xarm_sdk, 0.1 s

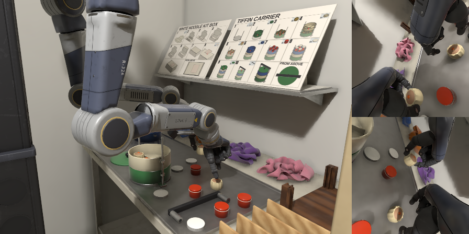R 450 -106 870, 16 -20 -97, 77 64 -1, 34, tips 15 13 124, 15 81 125, 7 44 74, -10 40 66, -21 39 60. L 503 41 892, 17 19 -97, -75 66 -1, 19, tips 15 -23 124, 15 -70 125, 7 -44 67, -10 -40 59, -21 -40 53. Base. Camera -103 -690 1240, 54 81 -23, 83 -55 0
right.set_servo_cartesian([449.9, -105.7, 870.2, -179.6, 15.2, 130.1])
right.set_gripper_position(301)
right.move_thumb(14.8, 13.3, 124.5)
right.move_index(14.7, 80.7, 125.4)
right.move_middle(6.6, 43.9, 74.4)
right.move_ring(-9.8, 39.9, 66.2)
right.move_little(-20.9, 38.9, 60.0)
left.set_servo_cartesian([503.5, 41.5, 892.1, -179.5, 14.7, -131.0])
left.set_gripper_position(167)
left.move_thumb(15.1, -23.1, 124.3)
left.move_index(14.9, -70.0, 125.5)
left.move_middle(6.6, -43.9, 66.7)
left.move_ring(-9.6, -40.1, 58.7)
left.move_little(-21.2, -40.1, 53.1)
base.move(0.0, 0.0, 0.0)

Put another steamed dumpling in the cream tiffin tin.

right.set_servo_cartesian([450.1, -103.2, 868.7, -179.8, 15.1, 130.1])
right.move_thumb(14.9, 13.1, 124.5)
right.move_index(14.8, 80.9, 125.4)
right.move_middle(6.6, 43.9, 73.7)
right.move_ring(-9.8, 39.9, 65.6)
right.move_little(-20.6, 39.0, 60.1)
left.set_servo_cartesian([461.2, 61.8, 922.6, -180.1, 14.6, -132.2])
left.set_gripper_position(37)
left.move_thumb(16.2, -37.5, 121.2)
left.move_index(16.7, -55.9, 122.3)
left.move_middle(6.6, -43.9, 63.7)
left.move_ring(-10.4, -40.2, 57.3)
left.move_little(-21.2, -41.1, 51.1)
base.move(-0.2, 0.1, 0.0)
